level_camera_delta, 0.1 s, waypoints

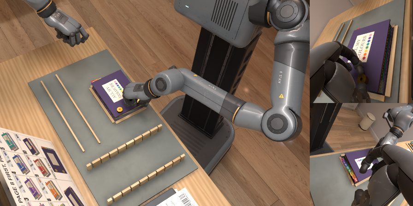R -230 916 862, 0 100 0, 93 0 -36, 18, tips 17 22 108, 26 70 109, 6 44 75, -13 40 66. L -3 1044 700, -2 100 0, 95 2 -30, 6, tips 18 -29 108, 25 -58 109, 6 -45 64, -14 -43 57. Camera 1091, 5 83 56, 100 -6 0

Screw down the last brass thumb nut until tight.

R500500500500499500499t500500500i500501500m500500500r500500499 L500502501500517499494t500496498i499508496m500500500r500500500
